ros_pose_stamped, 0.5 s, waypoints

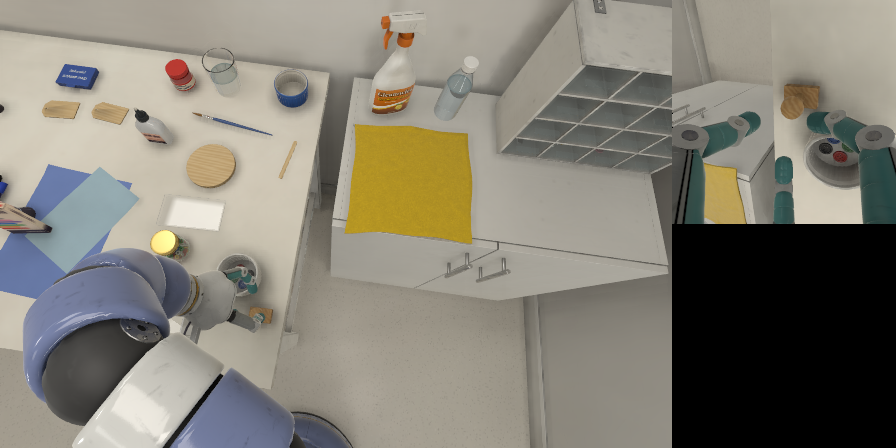R 547 -394 104, -24 -25 -94, 93 22 -30, 48, tips 0 -32 147, 28 16 146, -28 16 146. Camera 426 -494 710, 24 -21 -95, -60 -80 2
pose: {position: {x: 0.5475, y: -0.3943, z: 0.1042}, orientation: {x: -0.598, y: -0.782, z: 0.174, w: 0.022}}
gripper: {position: 0.0479}
thumb: {thumb_x: 0.0000, thumb_y: -0.0324, thumb_z: 0.1468}
index: {index_x: 0.0275, index_y: 0.0158, index_z: 0.1465}
middle: {middle_x: -0.0275, middle_y: 0.0157, middle_z: 0.1465}

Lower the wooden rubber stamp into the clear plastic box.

pose: {position: {x: 0.5465, y: -0.3999, z: 0.0574}, orientation: {x: -0.598, y: -0.782, z: 0.174, w: 0.022}}
gripper: {position: 0.0484}
thumb: {thumb_x: 0.0000, thumb_y: -0.0327, thumb_z: 0.1469}
index: {index_x: 0.0279, index_y: 0.0159, index_z: 0.1466}
middle: {middle_x: -0.0279, middle_y: 0.0158, middle_z: 0.1466}
